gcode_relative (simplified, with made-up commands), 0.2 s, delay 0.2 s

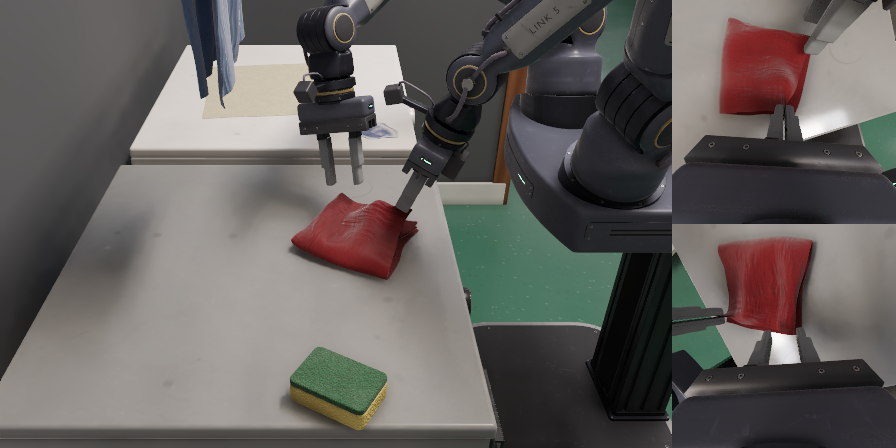R 492 170 64, -12 30 -95, 92 -32 -22, 35. L 401 241 63, 35 -11 -93, -39 -92 -3, 3. Camera 504 1103 590, 0 -83 -55, -100 0 0

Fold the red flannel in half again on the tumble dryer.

T1 G91 G1 X-0.5 Y0.4 Z0.4 A0.3 B-0.5 C0.0 S34.9
T2 G91 G1 X-0.7 Y-0.5 Z-0.3 A0.0 B0.2 C-0.3 S2.2
